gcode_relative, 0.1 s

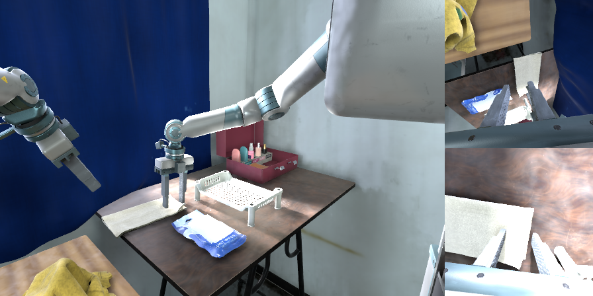R 649 -217 15, 3 7 -100, -32 -94 -7, 55. L 642 91 212, 9 -54 -84, 93 -25 26, 39. Base. Camera 70 455 461, 47 -84 -27, -87 -49 1

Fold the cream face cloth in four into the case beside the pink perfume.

T1 G91 G1 X0.1 Y0.0 Z3.5 A0.0 B0.0 C0.0 S55.5
